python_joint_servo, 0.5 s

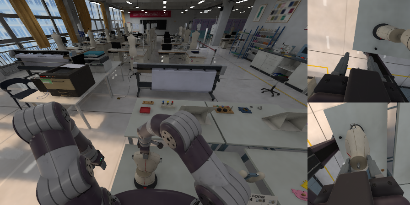R joints -41 18 29 97 0 36 -44, 347 58 519, 0 0 -100, 100 -9 0, 49. L joints 36 23 11 135 3 10 -42, 274 343 484, 0 -1 -100, -6 -100 1, 57. Torso joints 987. Base. Camera 29 4 1176, 79 2 -61, 3 -100 0
right.servo_j([-0.710, 0.321, 0.505, 1.690, 0.003, 0.626, -0.771])
right.gripper.move(0.049)
left.servo_j([0.632, 0.398, 0.200, 2.364, 0.046, 0.181, -0.733])
left.gripper.move(0.057)
torso.move(0.987)
base.move(0.000, 0.000, 0.000)

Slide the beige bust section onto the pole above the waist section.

right.servo_j([-0.777, 0.377, 0.487, 1.629, 0.010, 0.652, -0.795])
right.gripper.move(0.039)
left.servo_j([0.631, 0.396, 0.200, 2.366, 0.048, 0.180, -0.734])
